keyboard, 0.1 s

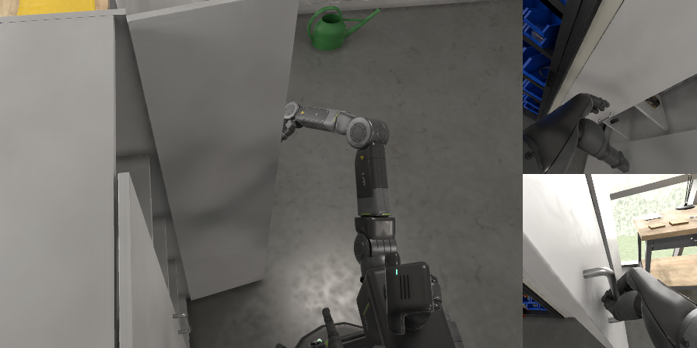R 60 1483 924, -3 67 -74, -100 0 4, 0, tips 14 46 122, 22 50 126, 5 51 124, -13 59 122, -28 48 109. L 132 1062 282, -46 34 82, 77 -31 56, 96, tips 15 12 123, 21 -106 124, 4 -106 125, -13 -107 122, -28 -104 102. Camera 2476, 4 85 52, 100 -4 0

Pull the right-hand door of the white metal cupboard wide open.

R> a1 w1 thumb 0 -2 1 index 0 2 1 middle 0 1 0 ring 0 1 0 little 0 2 0
